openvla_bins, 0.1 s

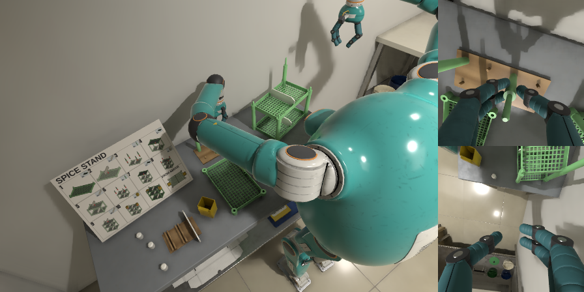R 515 -428 1003, 12 64 76, -70 -48 52, 26, tips 0 -22 145, 12 21 146, -12 21 146. L -1 -83 1133, 6 71 70, 69 -54 49, 11, tips 0 17 146, 12 -10 147, -12 -13 146. Base. Camera 883, -12 -64 -76

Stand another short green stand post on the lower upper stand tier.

128 128 128 128 128 128 54 128 128 128 128 128 128 128 128 128 128 128 128 128 128 128 0 128 124 125 128 131 127 128 131 126 128 128 128
